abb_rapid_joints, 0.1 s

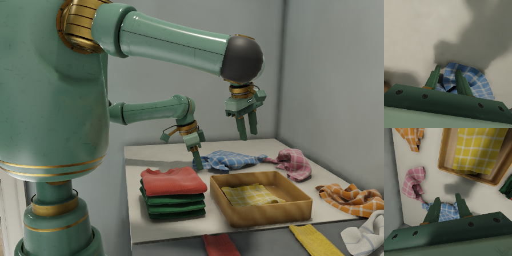R joints 75 54 -81 107 92 -93 -12, 496 -272 963, 25 -1 -97, -97 -6 -25, 36. L joints 32 -11 -47 73 37 -100 49, 459 -81 819, 26 -14 -96, 50 87 1, 36. Torso joints 379. Base. Camera -233 -977 1222, 58 78 -24, 81 -59 1
T_ROB_R: MoveAbsJ [74.7,54.4,-80.9,107.1,92.3,-93.0,-11.6], vmax, fine, tool0;
T_ROB_R: g_MoveTo 35.9;
T_ROB_L: MoveAbsJ [32.3,-11.3,-46.6,72.7,37.3,-100.1,49.1], vmax, fine, tool0;
T_ROB_L: g_MoveTo 35.9;
Set_torso [379.0];
Set_base [0.0,0.0,0.0];

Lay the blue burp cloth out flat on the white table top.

T_ROB_R: MoveAbsJ [74.7,54.4,-80.9,107.0,92.4,-93.0,-11.6], vmax, fine, tool0;
T_ROB_L: MoveAbsJ [33.0,-10.9,-46.7,70.8,37.1,-97.4,47.7], vmax, fine, tool0;
Set_base [-0.1,0.1,0.0];
